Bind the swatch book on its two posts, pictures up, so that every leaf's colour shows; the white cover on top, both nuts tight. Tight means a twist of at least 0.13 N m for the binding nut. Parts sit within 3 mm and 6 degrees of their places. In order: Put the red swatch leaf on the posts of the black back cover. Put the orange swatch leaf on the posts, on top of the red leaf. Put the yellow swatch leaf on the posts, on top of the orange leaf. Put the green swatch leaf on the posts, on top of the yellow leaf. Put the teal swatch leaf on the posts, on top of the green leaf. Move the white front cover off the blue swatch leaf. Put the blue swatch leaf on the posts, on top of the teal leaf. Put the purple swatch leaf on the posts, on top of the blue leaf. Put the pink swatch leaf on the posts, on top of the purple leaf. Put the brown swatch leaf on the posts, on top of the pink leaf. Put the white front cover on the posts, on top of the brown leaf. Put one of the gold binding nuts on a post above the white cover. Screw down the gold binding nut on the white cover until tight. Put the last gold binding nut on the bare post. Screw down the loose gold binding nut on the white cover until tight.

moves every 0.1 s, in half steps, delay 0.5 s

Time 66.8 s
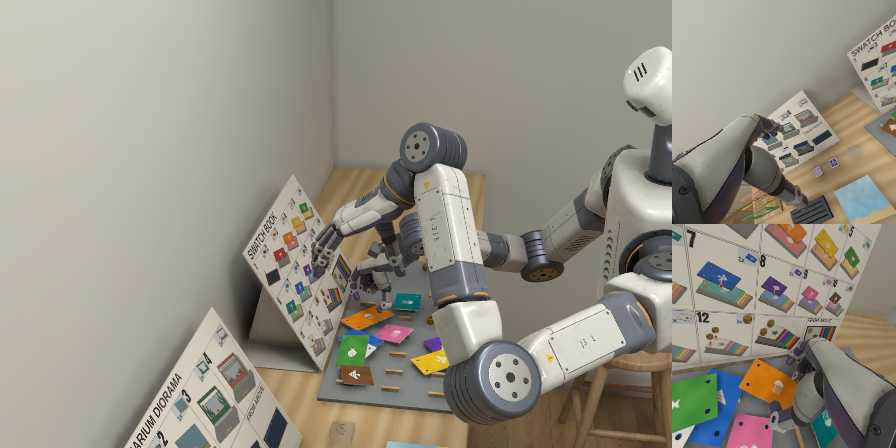C525 R512740656488598487437503577039t515509615i515584617m506543575r490540566l478539560e608719670 L503650531500600500598500480096t515512623i521394624m504394625r487393622l472396602e542659469

R500530500505502507500
R500530500
R498524498
R500518500502500500500
R500512498
hold
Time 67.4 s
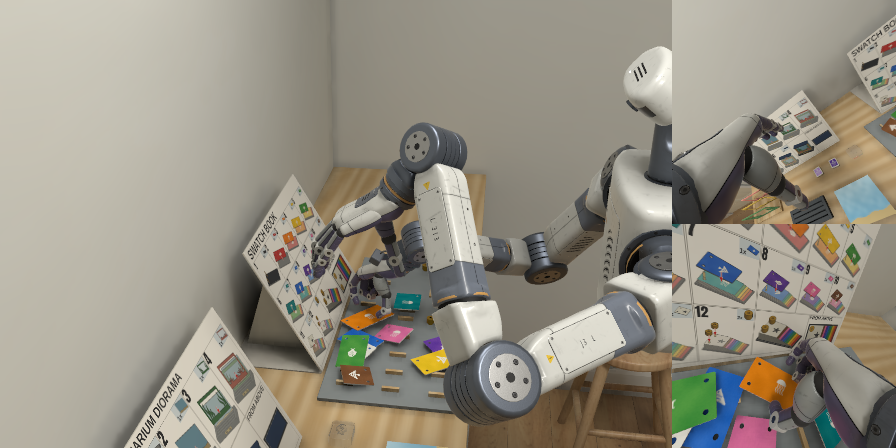C525 R512744656484598490437498578039t515509615i515584617m506543575r490540566l478539560e611721669 L503650531500600500598500480096t515512623i521394624m504394625r487393622l472396602e542659469

hold
hold
Rt501505493i501495493
hold
hold
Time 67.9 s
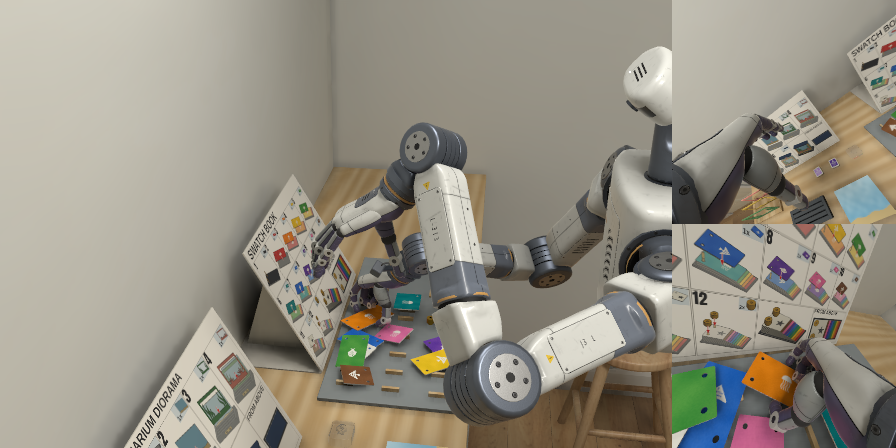C525 R511748656484598491438497578039t515509615i515584617m506543575r490540566l478539560e612722668 L503650531500600500598500480096t515512623i521394624m504394625r487393622l472396602e542659469

Rt500503500i500498500m500500499r500500499l501500499
Rt500501499i500500498l501500500
hold
hold
Rm500500501
hold
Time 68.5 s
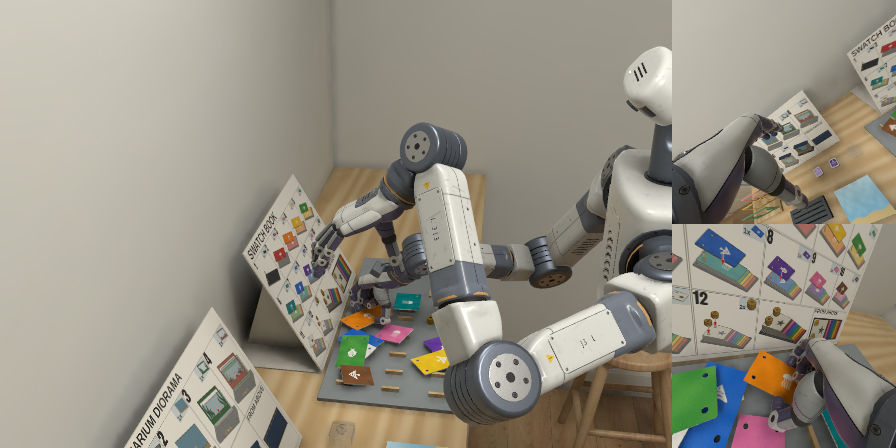C525 R511748656484598491438496578031t516515609i516579610m506543574r490540566l479539559e612722668 L503650531500600500598500480096t515512623i521394624m504394625r487393622l472396602e542659469

hold
R500494500
R500490500t499496504i499503505
R498490504498500498500
R498496504494500495500
R498504504
R498508500
R500508500
R502508500
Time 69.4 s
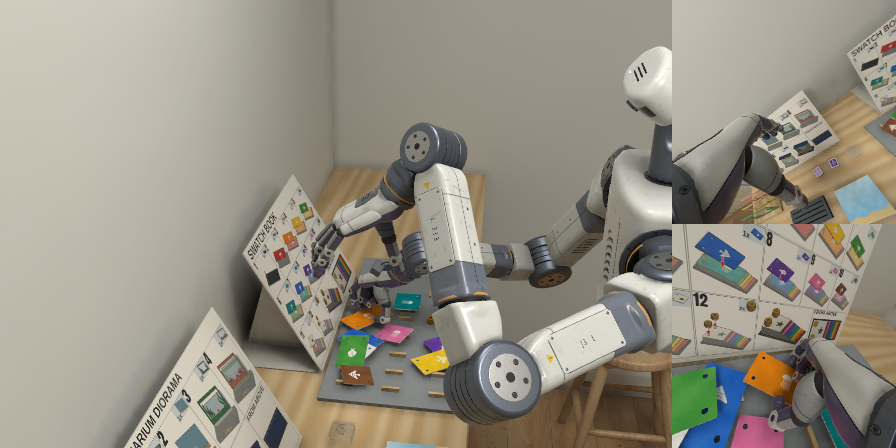C525 R511747656484598491438497578034t515513610i515581611m506543575r490540566l479539560e612722668 L503650531500600500598500480096t515512623i521394624m504394625r487393622l472396602e542659469

hold
R500502502
hold
hold
hold
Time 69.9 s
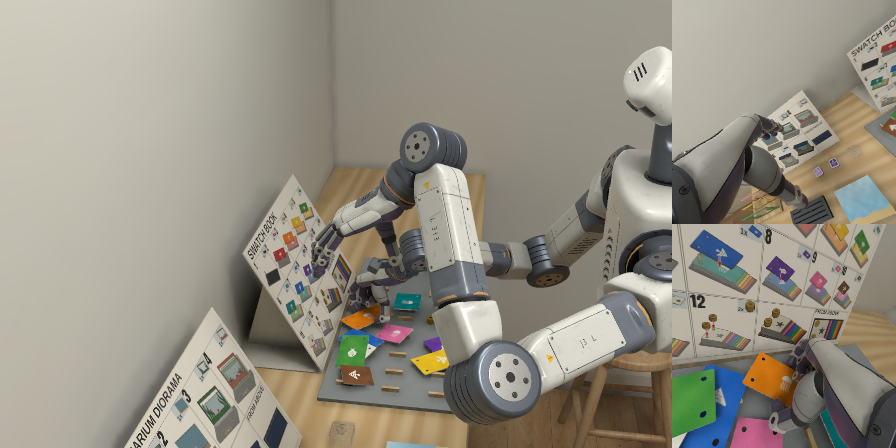C525 R511748656485598489437500578036t515511612i515582613m506543575r490540566l479539560e611722668 L503650531500600500598500480096t515512623i521394624m504394625r487393622l472396602e542659469

R500502500
Rt500502499
R500504498t500504499i500496499m500500499l500500499
Rt501507499i501493499m500500497r500500498l500500497
Rt500507499i501493499r500500497
R502502500t500504500i501496500m500500497r500500497
Rm500500497r500500497l500500498
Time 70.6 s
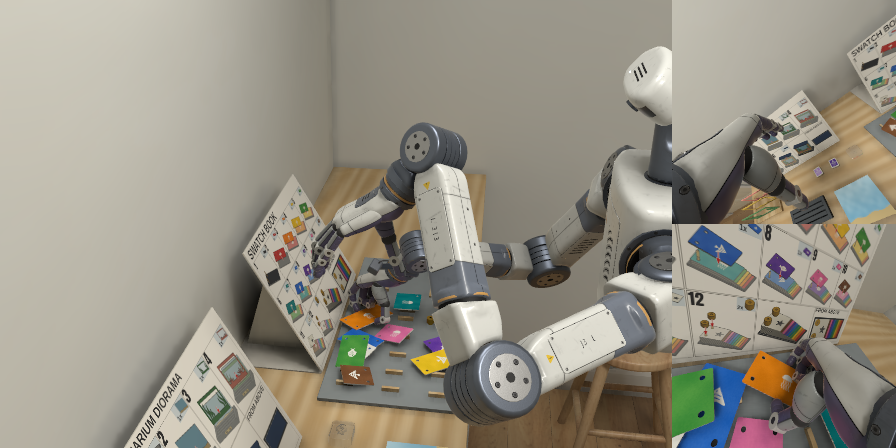C525 R511749656485598489438500578036t515511612i515582613m506543575r490540566l479539560e611722668 L503650531500600500598500480096t515512623i521394624m504394625r487393622l472396602e542659469

R500504500m500500497l500500498
Rm500500497r500501498l500501498
hold
hold
R500496500e497494506
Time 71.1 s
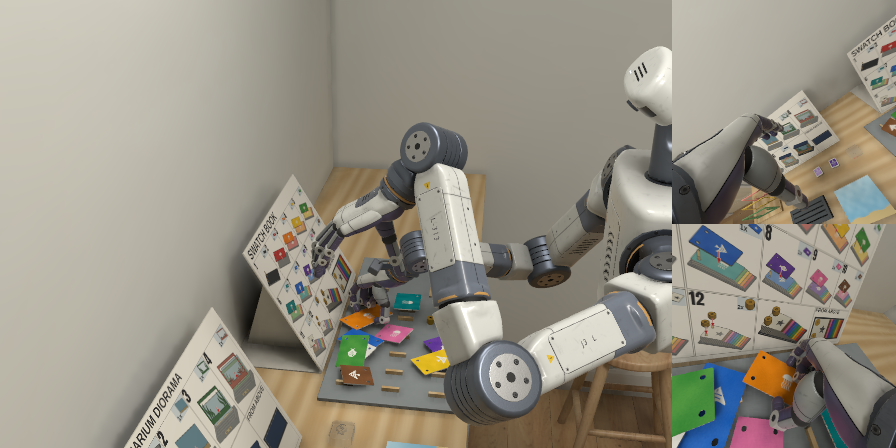C525 R511749656485598489438499578033t515514611i515580612m506543571r490540562l479539556e612722668 L503650531500600500598500480096t515512623i521394624m504394625r487393622l472396602e542659469

R500488498
R500476500
R500468500t500503499i500497499r499501499
R500464502t500504499i500496499m500501498l500500499
R500470500i500496499r500501498l500500498
R498480500t501505499i501495499m500500497r500501498l500501498
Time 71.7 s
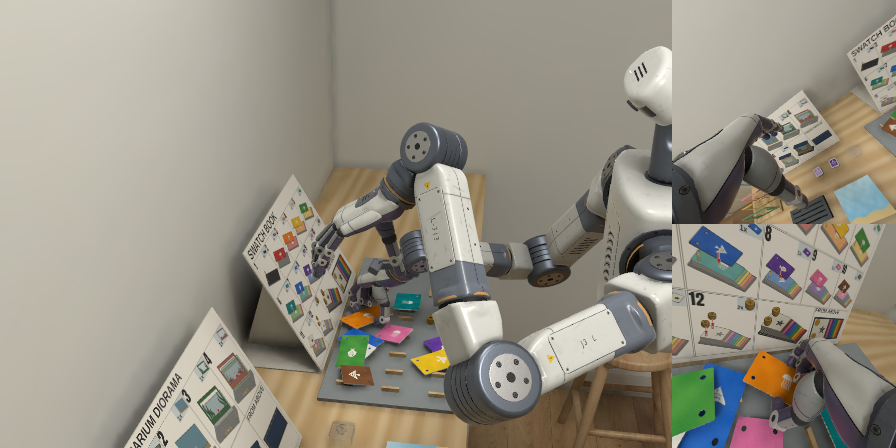C525 R511748656485598489438499578031t515515611i516579613m506543568r490541560l479541554e611721669 L503650531500600500598500480096t515512623i521394624m504394625r487393622l472396602e542659469

R498488500i500497499m500501497r500501498l500501498
Rt501497497i500503496m500499509r500498508l501498507
R500496500t500496500i500505500m500499509r500498508l501498507
Rt500501497i500499496m500499506r500499504l501499504
Rt500499498i500501498m500501503r500500502l500500502
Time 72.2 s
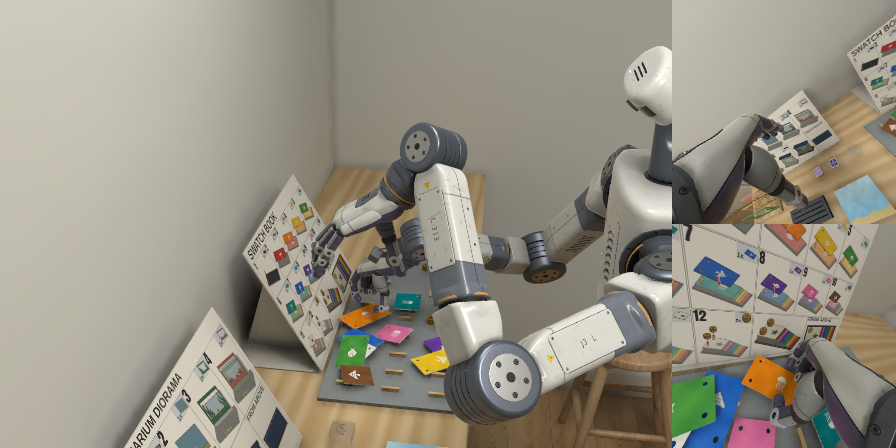C525 R511741656485598489438499578025t515519610i516575611m506544566r490542558l478541553e609720669 L503650531500600500598500480096t515512623i521394624m504394625r487393622l472396602e542659469

Ri500501498
Rt499491508i499507508
R498500504
R497500506i499506507
R497500508
hold
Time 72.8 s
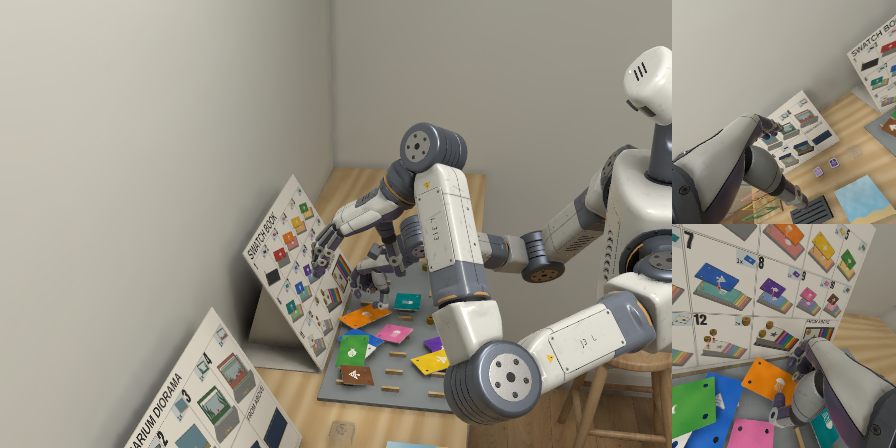C525 R511740656485598489438500578026t516518607i516576607m507543573r490540565l479539559e609720669 L503650531500600500598500480096t515512623i521394624m504394625r487393622l472396602e542659469

Rt500499500
hold
hold
R498510500500498498500
R496520502500498496500
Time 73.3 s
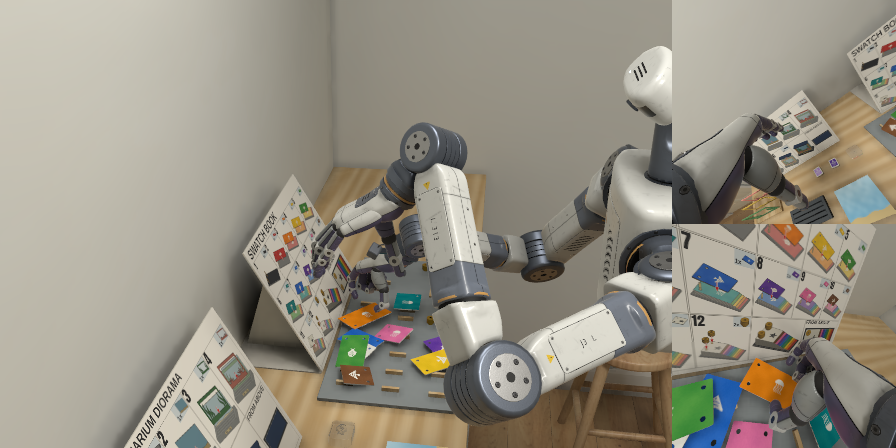C525 R511740657485598489437500578039t515510615i515584616m507544575r490540566l479539560e609719670 L503650531500600500598500480096t515512623i521394624m504394625r487393622l472396602e542659469

R498528500
R498530500500500498500
R500528500
R500524500
R500518500
R500512500
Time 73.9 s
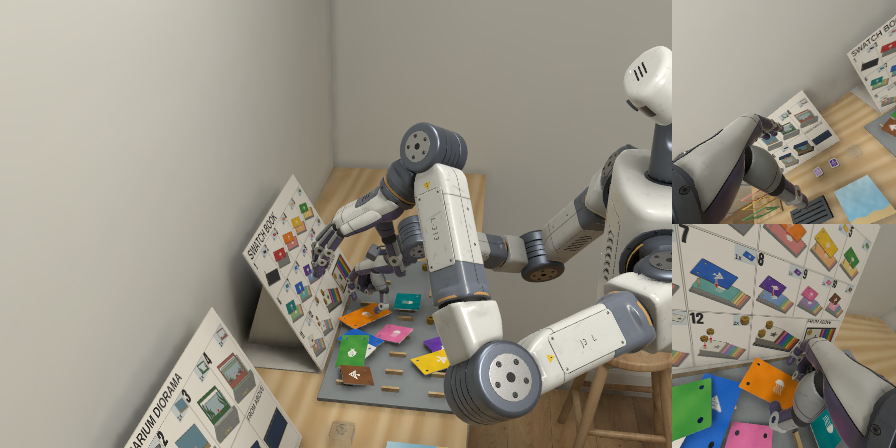C525 R510742658487599489437500577040t515509615i515584616m507544575r490540566l479539560e609720669 L503650531500600500598500480096t515512623i521394624m504394625r487393622l472396602e542659469

hold
hold
hold
hold
Rt500504496i501495492
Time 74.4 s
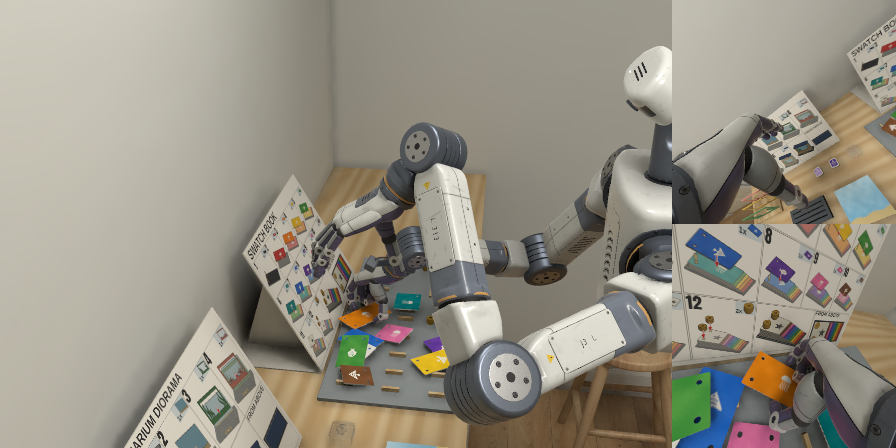C525 R510748657488599489437501577040t515509615i515584616m507544575r490540566l479539560e610721668 L503650531500600500598500480096t515512623i521394624m504394625r487393622l472396602e542659469

Rt501506493i501495493
Rt501505493i501495493
Rt500501501i500499501
R500502500t499503502i500495501m500500498r500500498l500500498
Rt499506501i500494500m500500497r500500497
Rt500507499i500494499m500500497l501500497
Rt501508498i501494498m500500497r500500497l501501497
